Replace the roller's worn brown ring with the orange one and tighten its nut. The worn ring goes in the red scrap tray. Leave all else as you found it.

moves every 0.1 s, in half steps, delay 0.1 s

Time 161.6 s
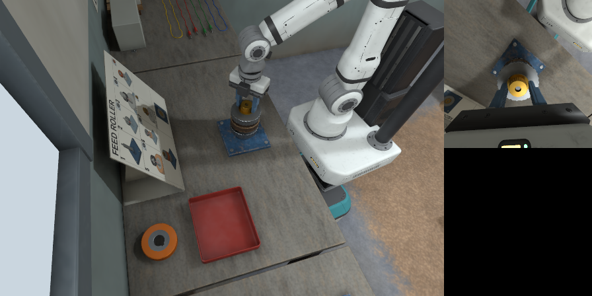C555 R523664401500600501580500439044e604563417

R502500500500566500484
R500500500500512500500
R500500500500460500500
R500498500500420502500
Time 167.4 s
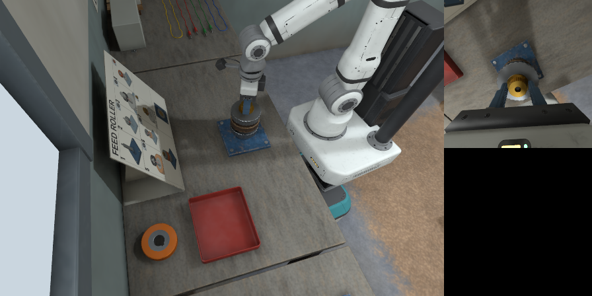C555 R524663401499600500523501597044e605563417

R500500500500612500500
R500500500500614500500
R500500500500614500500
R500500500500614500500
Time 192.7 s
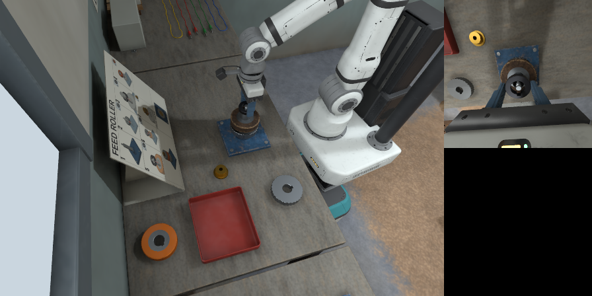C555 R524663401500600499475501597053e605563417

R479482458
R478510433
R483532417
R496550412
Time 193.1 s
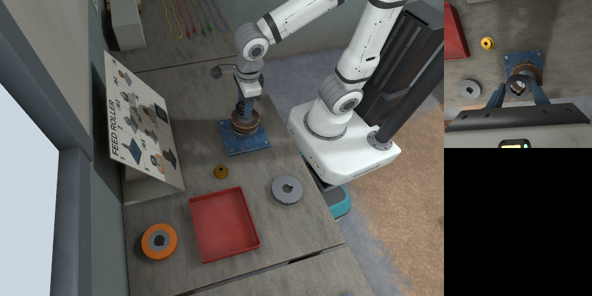C555 R520659392500600500475500597053e602563417

R512564413
R523572419
R528576428
R529580432
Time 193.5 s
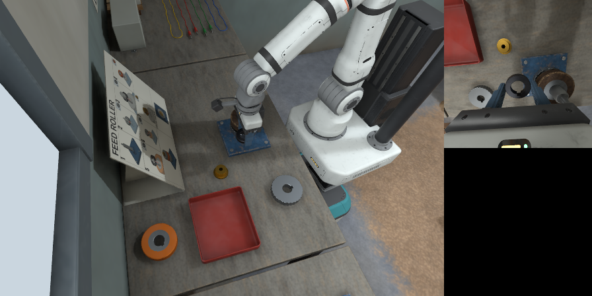C555 R522671374500600500475500597053e591564411

R529580434
R526576446
R519570461
R510560479
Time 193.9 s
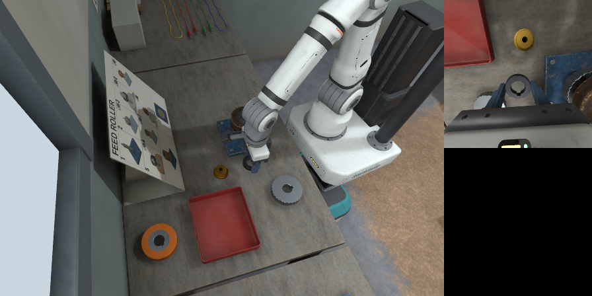C555 R527688361500600500475500597053e582567401

R503550493
R500536500
R500522502
R500510502
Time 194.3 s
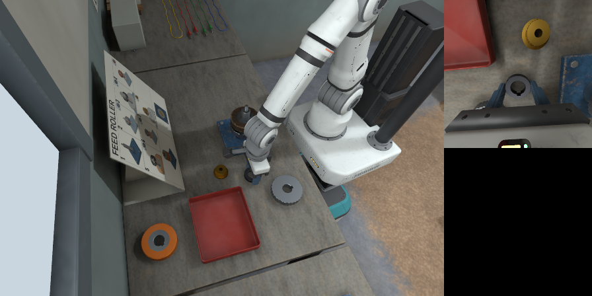C555 R529699358500600499475501597053e576570395

hold
hold
R500502500500500500523
hold
hold
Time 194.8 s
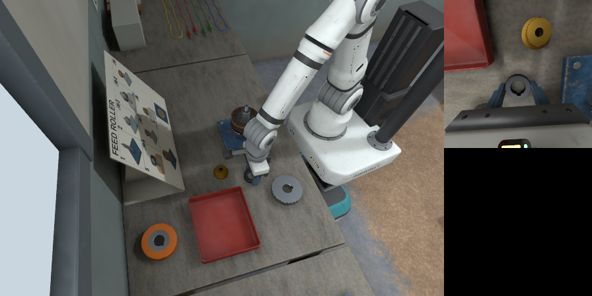C555 R528700358500600499475501597053e575570395

hold
hold
hold
R502490500
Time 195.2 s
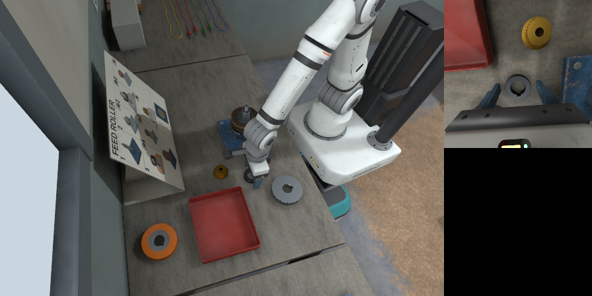C555 R528701358500600499475501597076e575570394

R502474502
R497452504
R491430506
R481414517500500500534
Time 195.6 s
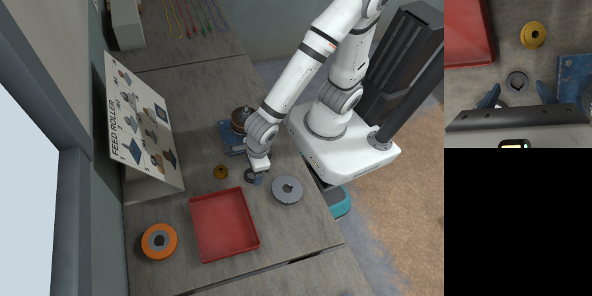C555 R528693359500600499475501597076e578568397

R470408531
R461410548
R460416564
R467426579
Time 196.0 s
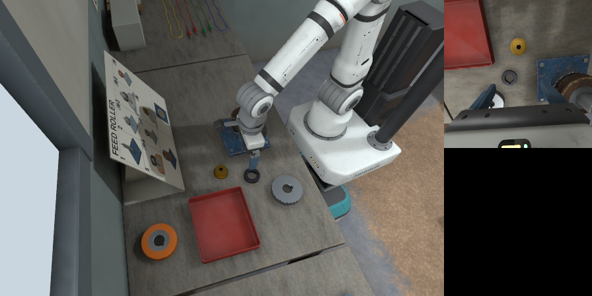C555 R521674366500600499475501597100e587565406

R477440591
R490452598
R504458600
R517466593
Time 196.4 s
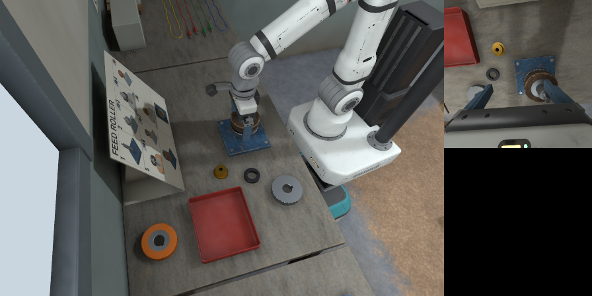C555 R518662386500600499475501597110e595563414

R528476578
R526496556
R518518532
R510546514
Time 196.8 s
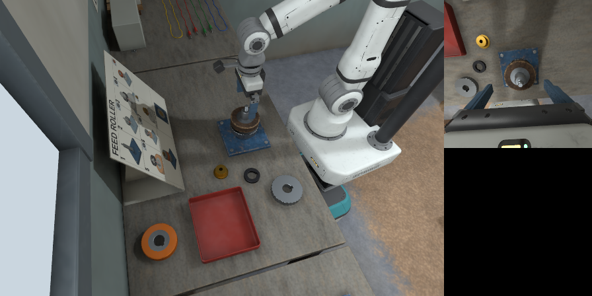C555 R523658400500600499475501597110e606563418

R505570505
R502578500
R501568496
R500550498
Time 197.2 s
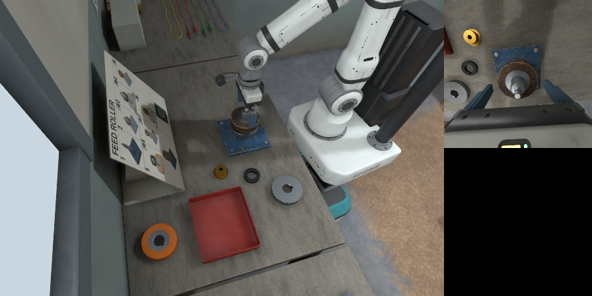C555 R524672401500600499475501597110e601563417

R500538500
R500524500
R500512500
hold
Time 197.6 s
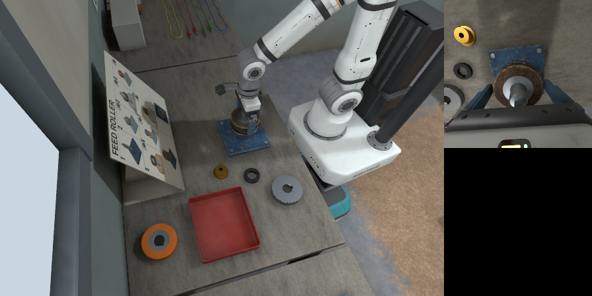C555 R524680401500600499475501597110e595563415

hold
R500498500500500502475
hold
R500500500
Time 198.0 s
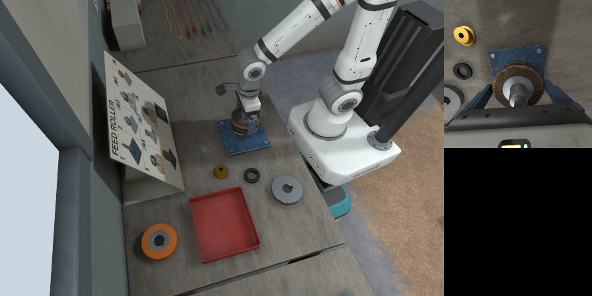C555 R524680401499600499475501597107e595563415

hold
hold
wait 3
R498484500
R498468500
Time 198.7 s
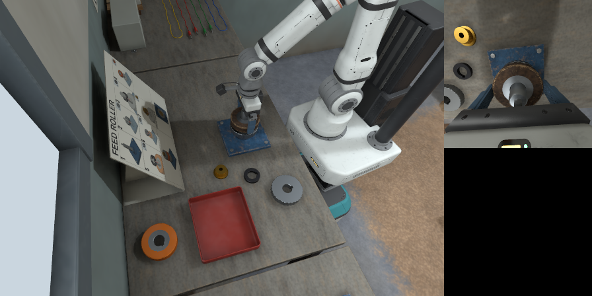C555 R524679401500600499475501597099e595563416

R498448498
R498438498
R498432500
R498432498
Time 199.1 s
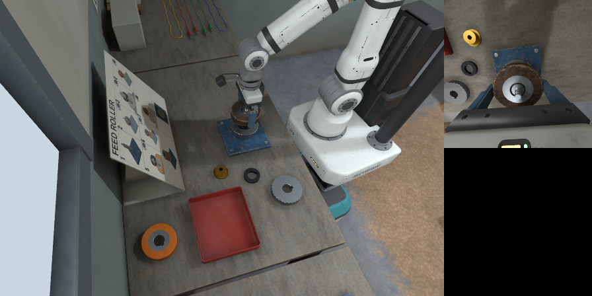C555 R524670401500600499475501597099e601563417

R498436491
R497442483
R493462460
R488484433
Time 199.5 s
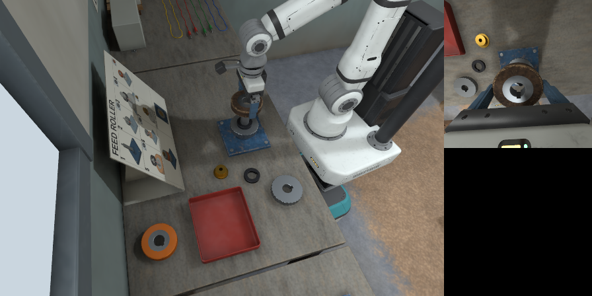C555 R523657399499600499475500597099e607563418

R482502411
R478514398
R475522394
R473528393
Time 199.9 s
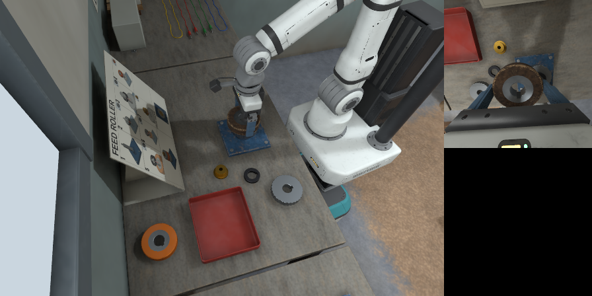C555 R519659379499600500475500597099e599563415

R474534398
R477538402
R477540402
R474542402
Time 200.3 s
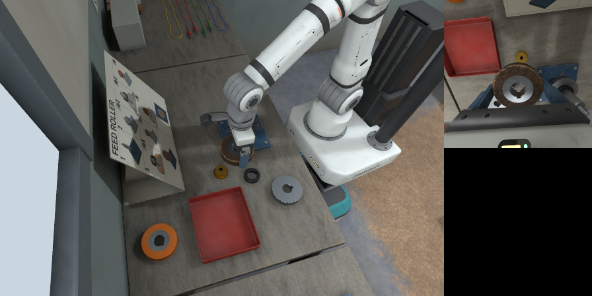C555 R514667358500600500475500597099e585566405

R474542400
R476542400
R478538400
R476536402
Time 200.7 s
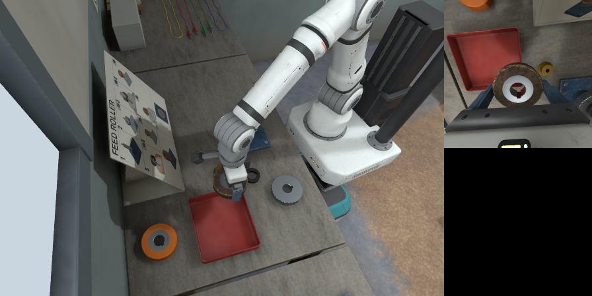C555 R509676337500600500475500597099e572572391

R476536410500500500500
R478534423
R485528448
R491522472
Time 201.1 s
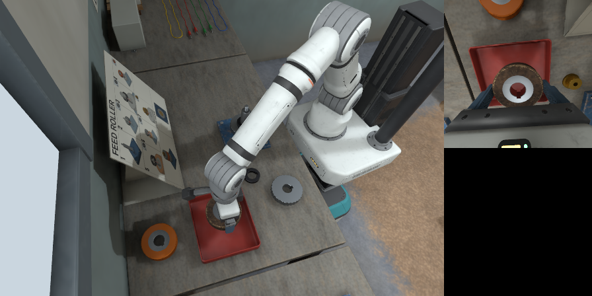C555 R504684319500600500475500597099e563581377

R498510489
hold
hold
hold
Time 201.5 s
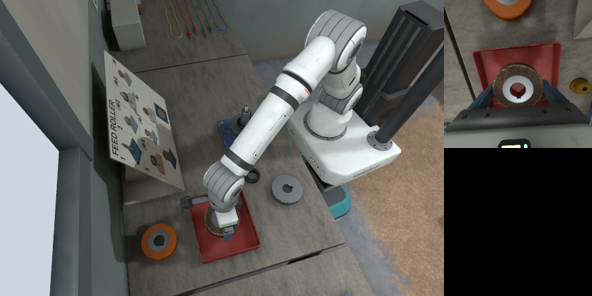C555 R503687316500600500475500597099e561584374

hold
hold
hold
R500494502
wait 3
R502512500
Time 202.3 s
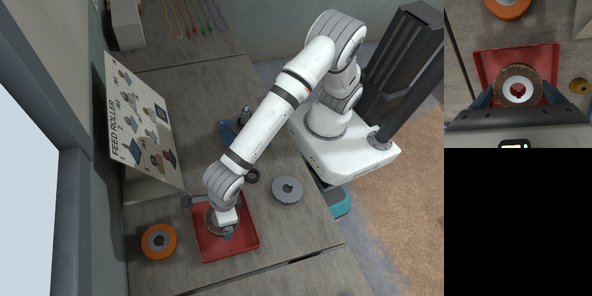C555 R503687316500600500475500597099e561584374

R504530501
R504542501
R502542500
R502534500
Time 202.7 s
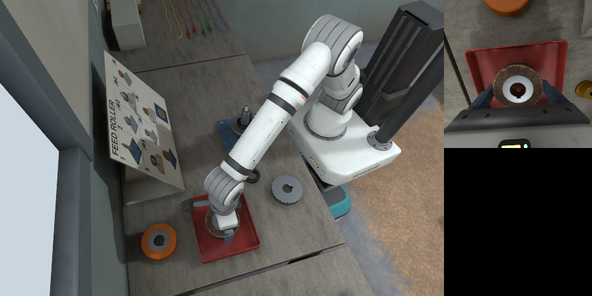C555 R504694316500600500475500597099e559585372

R500520500
R500506500
hold
hold
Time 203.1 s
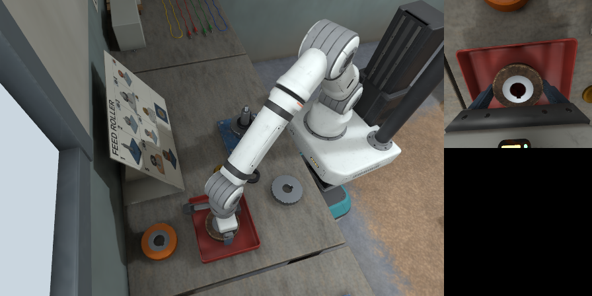C555 R504698316500600499475501597099e558587371

R500496500500500500500
hold
hold
hold
R500500500500500500514
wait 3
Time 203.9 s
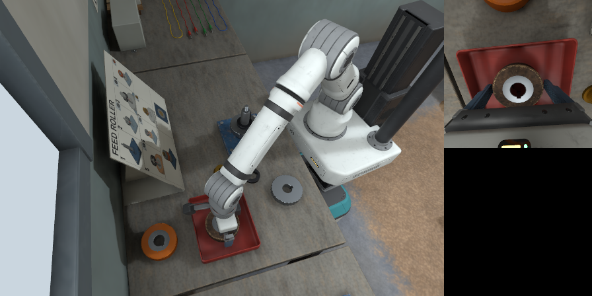C555 R503698316500600499475501597110e558587371

R502494502
R501482504
R501468504
R502454502
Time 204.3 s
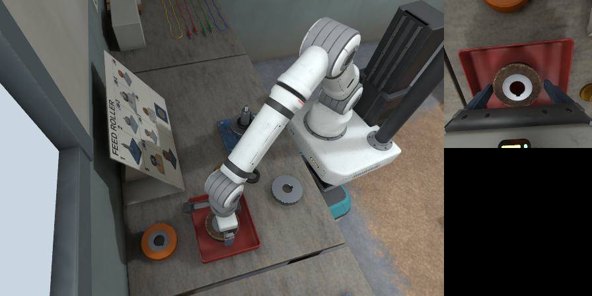C555 R504696317500600499475501597110e558586372

R494448499
R476458496
R456470488
R433476479
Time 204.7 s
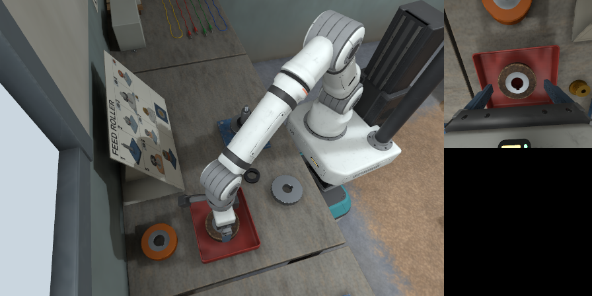C555 R500687316500600499475501597110e560584374

R415478474
R405484474
R404496472
R404512472
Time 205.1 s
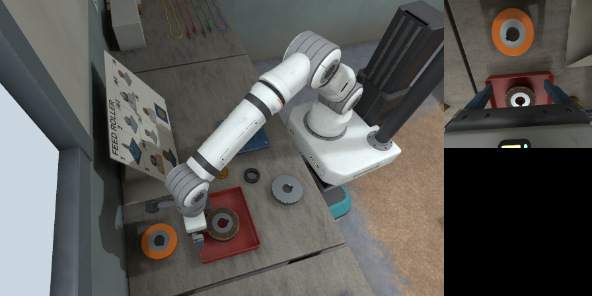C555 R482682311500600499475501597110e550593370

R407522473
R417526476
R434524482
R457524488
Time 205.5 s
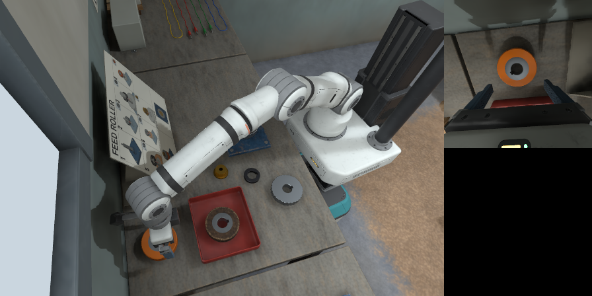C555 R464687306500600500475501597110e537612363

R479520494
R493510497
hold
hold
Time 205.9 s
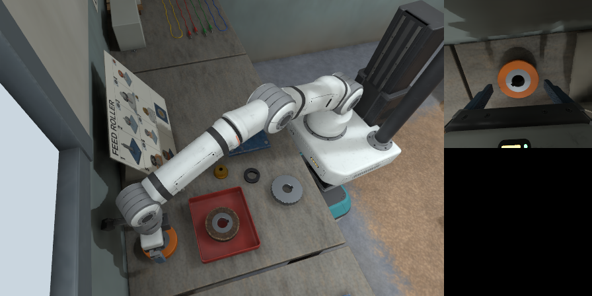C555 R459690304500600499475501597110e532621361

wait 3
R500498498
hold
R500500500
hold
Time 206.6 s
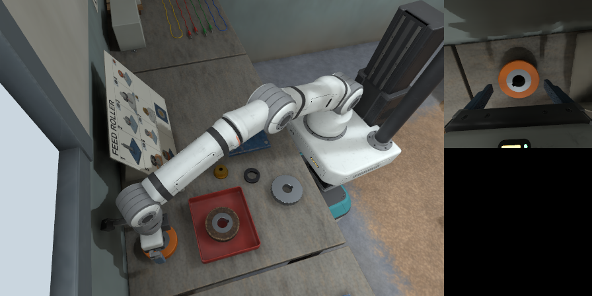C555 R459690304500600499475501597110e532621361

hold
R499510504
R497522506
R497532504
R498536500
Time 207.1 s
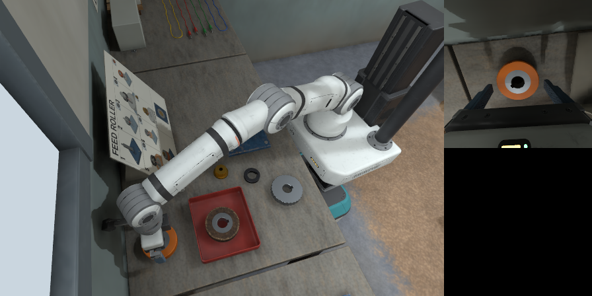C555 R459692305500600499475501597110e532622361

R500532500
R502524500
R502512500
hold
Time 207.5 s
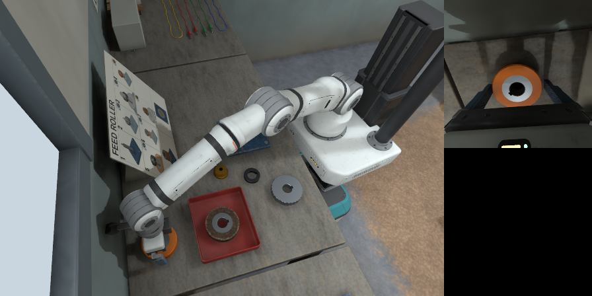C555 R459699305500600499475501597110e531624361

hold
R500498500500500500475
hold
hold
hold
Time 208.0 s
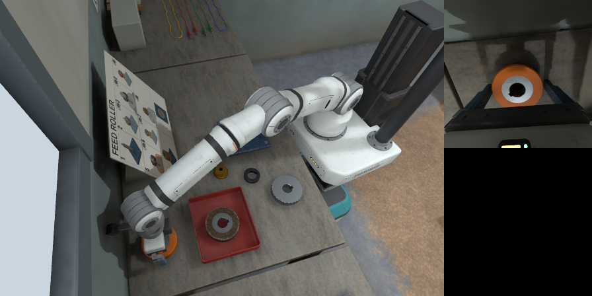C555 R459700305500600499475501597106e531624361

hold
hold
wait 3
R500482500500498500500
R502464502500496500500
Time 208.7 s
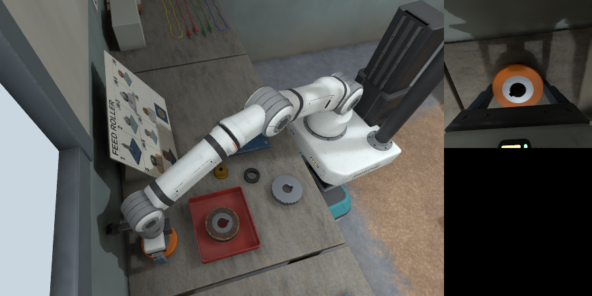C555 R459700305500600499475501597099e531624361

R509446508500492500500
R521438518500488500500
R539440540500482500500
R556442559500476500500
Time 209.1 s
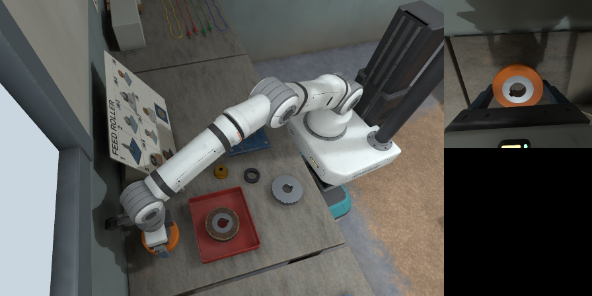C555 R462690307500600499468501595099e533618363

R568448574500474500500
R569454578500474500500
R566458583500474500500
R563456587500474500500
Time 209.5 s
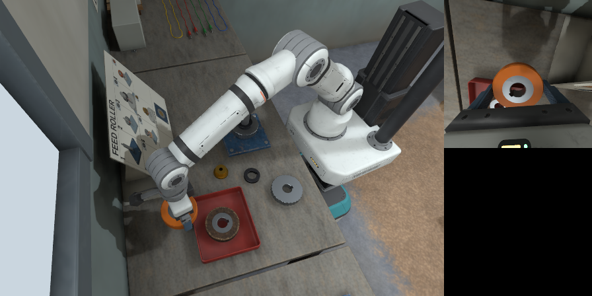C555 R475681323500600499451501587099e545595374

R562456591502474500500
R560456594502474500500
R553456597500474498500
R549456597500474498500
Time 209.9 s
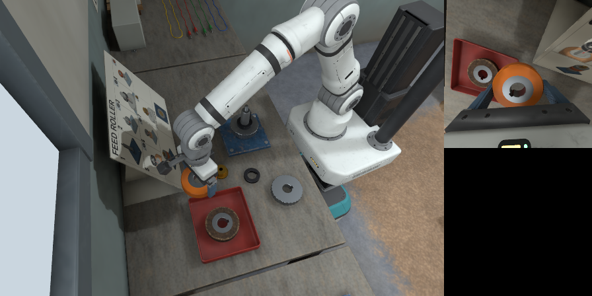C555 R488672342499600499435500576099e559579387

R550458595502474500500
R552458593502472500500
R554460593500472500500
R553464595500474498500
